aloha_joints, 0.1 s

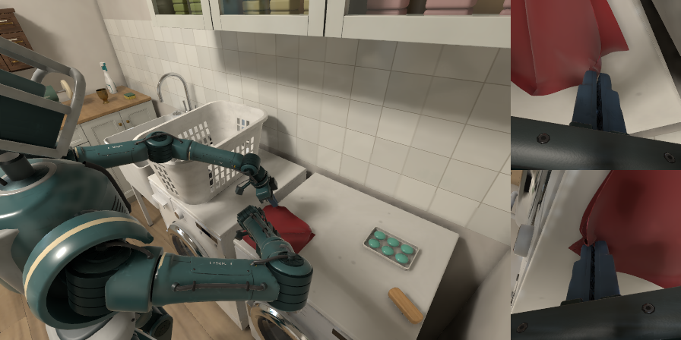R joints 69 41 -101 101 47 -80 119, 465 -235 867, 26 -30 -92, 75 66 0, 2. L joints 82 -10 -105 44 -94 55 -170, 600 -105 941, 31 -20 -93, 72 68 9, 2. Torso joints 485. Camera 70 -585 1614, 55 59 -58, 69 -72 -7
[1.432, -0.168, -1.841, 0.763, -1.649, 0.957, -2.962, 0.02, 1.208, 0.722, -1.762, 1.766, 0.828, -1.400, 2.086, 0.01, 0.485]

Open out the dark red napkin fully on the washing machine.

[1.431, -0.170, -1.840, 0.759, -1.648, 0.958, -2.965, 0.05, 1.204, 0.720, -1.764, 1.761, 0.826, -1.393, 2.084, 0.00, 0.485]
